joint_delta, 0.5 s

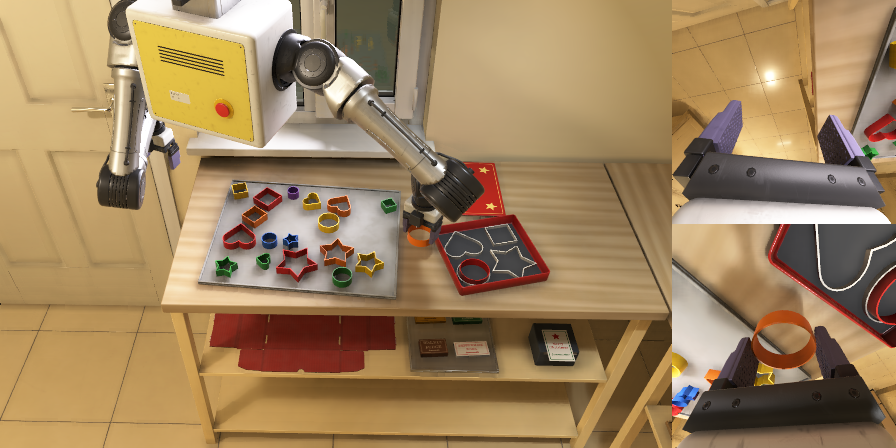R joints -40 63 -9 113 43 -57 41, 189 -456 85, 0 0 -100, -20 -98 0, 70. L joints -42 -9 25 138 10 -96 -24, 111 324 148, 0 0 -100, 0 -100 0, 94. Torso joints 653. Base. Camera -1067 -747 1319, 66 29 -69, 40 -92 0

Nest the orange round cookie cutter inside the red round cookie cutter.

R384587585372668645386497 L500500500500499500500500 B500500500
